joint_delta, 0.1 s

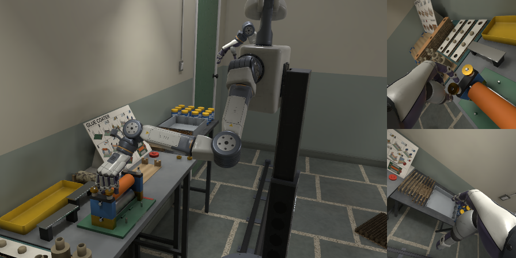R joints 2 70 52 131 87 -112 26, 340 -422 515, 0 0 -100, 100 0 0, 96, tips 15 -12 123, 21 106 124, 4 106 125, -13 107 122, -28 104 102. L joints -13 48 19 98 16 -81 67, 399 628 160, 0 0 -100, -30 -95 0, 7, tips -3 -32 124, 31 -63 125, 6 -45 69, -10 -42 62, -22 -41 56. Torso joints 901. Base. Camera -241 1412 701, 37 -88 -30, -91 -40 4

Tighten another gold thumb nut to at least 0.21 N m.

L500500500500500500500511t514508500i487492500m500500500r500500500l500500500 B500500500
